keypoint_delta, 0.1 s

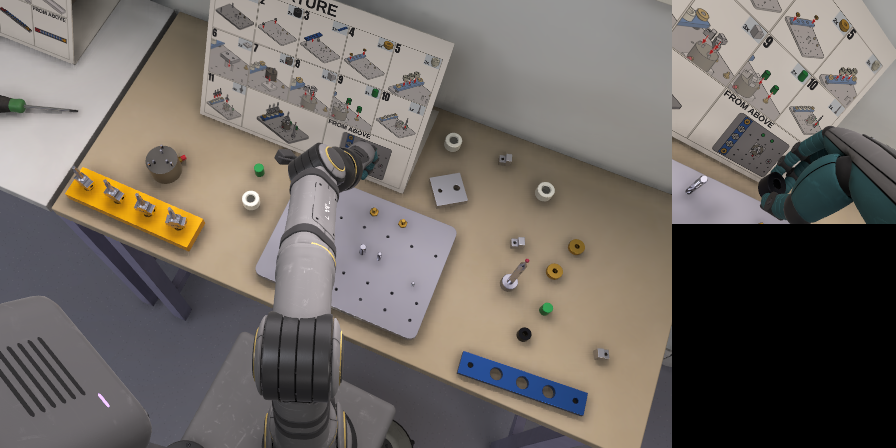R 39 1019 501, 0 100 0, 66 0 75, 12, tips 13 26 104, 18 53 105, 3 48 104. Base. Camera 1126, 1 93 38, 100 -1 0

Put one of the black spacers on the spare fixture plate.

R463503516507500510491500492t503518493i499485495m501497499 B500500500
